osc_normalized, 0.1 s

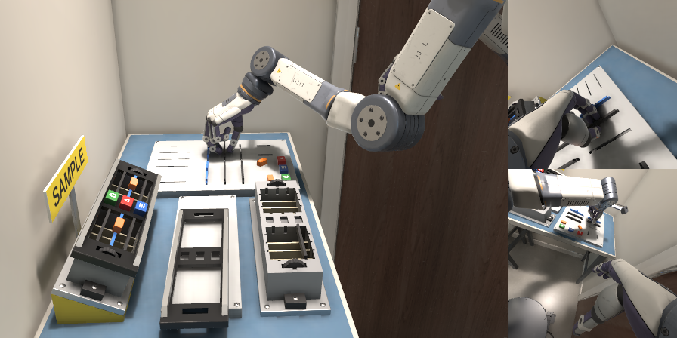R 332 44 138, -20 2 -98, 71 69 -13, 96, tips 15 -12 123, 21 106 124, 4 106 125, -13 107 122, -28 104 102. L 555 406 16, 0 0 -100, -52 -86 0, 10, tips 15 -34 124, 24 -59 125, 6 -59 125, -10 -40 66, -22 -39 59. Base. Camera -352 943 470, 74 -51 -44, -56 -83 1

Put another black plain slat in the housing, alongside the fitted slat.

[0.000, 0.000, 0.000, 0.000, 0.000, 0.000, -1.00, 0.000, 0.000, 0.000, 0.000, 0.000, 0.000, 0.000, 0.000, 0.000, 0.000, 0.000, 0.000, 0.000, 0.000, 0.000, 0.000, 0.000, 0.000, 0.000, 0.000, 0.000, 0.79, 0.000, 0.000, 0.000, 0.000, 0.000, 0.000, 0.000, 0.000, 0.000, 0.000, 0.000, 0.000, 0.000, 0.000, 0.000, 0.000, 0.000, 0.000]
